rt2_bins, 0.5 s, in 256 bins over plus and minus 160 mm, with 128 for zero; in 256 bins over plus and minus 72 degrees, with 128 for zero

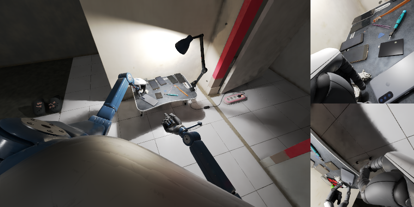R 649 228 365, 45 85 26, 12 23 -97, 0, tips 46 111 135, 40 151 176, 7 57 91, -14 54 83, -31 53 78. L 801 547 276, 1 0 -100, -98 19 -1, 16, tips 21 -40 177, 21 -92 178, 9 -62 106, -14 -57 94, -30 -56 85. Camera 124 39 1115, 57 30 -76, 47 -88 0

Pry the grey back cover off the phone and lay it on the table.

0 128 128 128 128 128 128 255 128 128 128 128 128 128 128 128 128 128 128 128 128 128 128 128 129 124 128 128 128 224 128 128 128 128 128 128 128 128 128 128 128 128 128 128 128
